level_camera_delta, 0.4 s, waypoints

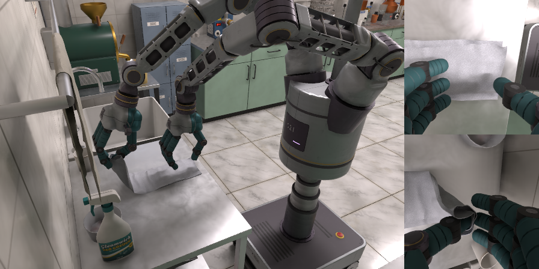R -360 665 924, -34 93 -16, -84 -37 -40, 0, tips 0 -15 230, 37 12 233, 0 14 234, -37 13 234. L -88 766 1064, -7 100 -3, 90 8 42, 79, tips 0 54 232, 37 -53 234, 0 -52 234, -37 -53 234. Camera 1695, 0 52 86, 100 0 0

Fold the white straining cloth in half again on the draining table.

R500500500500500500499t500501500i500501500m500497499r500500500 L517497507498500505505t500504500i500497500m500497500r500497500
